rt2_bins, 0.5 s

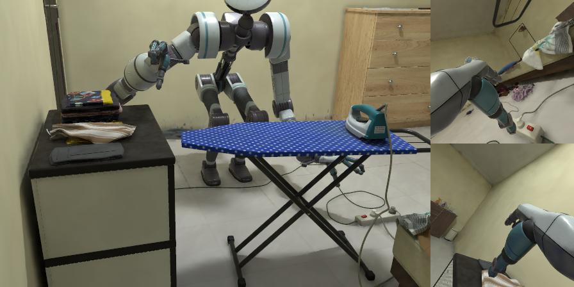R 757 -518 826, 81 -30 -50, 47 -17 86, 85, tips 21 -14 152, 21 129 153, 9 55 93. L 624 440 234, 49 50 -71, -51 -50 -70, 119, tips 21 14 152, 29 -124 155, 6 -130 155. Camera 2141 -718 1082, -89 27 -36, 28 96 2

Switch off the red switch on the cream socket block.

1 128 128 128 128 128 128 73 128 128 128 128 128 128 128 128 128 128 128 128 128 128 128 0 128 128 128 128 128 128 128 128 128
